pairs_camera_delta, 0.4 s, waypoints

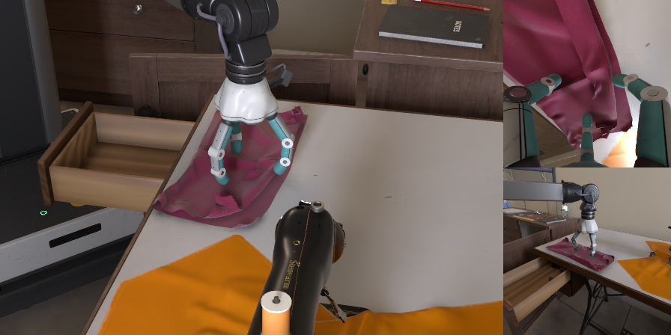R -8 -8 1254, 0 84 54, 31 51 -80, 86, tips 0 -52 147, 44 25 146, -44 25 147. Camera 1458, 0 -84 -54

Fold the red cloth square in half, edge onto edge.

position x=+0 y=+3 z=+2 grip=+1 thumb thumb_x=+0 thumb_y=+0 thumb_z=+0 index index_x=+1 index_y=+0 index_z=+0 middle middle_x=-1 middle_y=+1 middle_z=+0
